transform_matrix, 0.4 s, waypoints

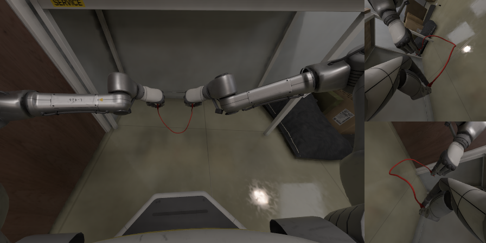R 631 -83 423, 53 -8 -85, 14 99 0, 0, tips 17 39 134, 18 60 136, 7 48 68, -11 46 60. L 635 98 423, 50 5 -87, -10 100 0, 0, tips 17 -39 134, 18 -60 135, 7 -49 68, -11 -47 60. Base. Head -3 48. Camera 133 -4 856, 66 -3 -75, -5 -100 0
right matrix: -0.838 0.143 0.526 0.631 0.120 0.990 -0.077 -0.083 -0.532 -0.001 -0.847 0.423; gripper: 0.000; thumb: 0.017 0.039 0.134; index: 0.018 0.060 0.136; middle: 0.007 0.048 0.068; ring: -0.011 0.046 0.060
left matrix: -0.862 -0.096 0.498 0.635 -0.085 0.995 0.046 0.098 -0.500 -0.003 -0.866 0.423; gripper: 0.000; thumb: 0.017 -0.039 0.134; index: 0.018 -0.060 0.135; middle: 0.007 -0.049 0.068; ring: -0.011 -0.047 0.060
base: 0.000 0.000 0.000
head: -0.052 0.838

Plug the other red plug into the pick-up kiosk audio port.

right matrix: -0.838 0.143 0.526 0.631 0.120 0.990 -0.077 -0.083 -0.532 -0.001 -0.847 0.467; thumb: 0.019 0.054 0.129; index: 0.020 0.046 0.130; middle: 0.007 0.047 0.069; ring: -0.011 0.045 0.061
left matrix: -0.859 -0.104 0.501 0.635 -0.092 0.995 0.049 0.098 -0.503 -0.004 -0.864 0.466; thumb: 0.017 -0.049 0.131; index: 0.019 -0.052 0.132; middle: 0.007 -0.048 0.068; ring: -0.011 -0.046 0.060
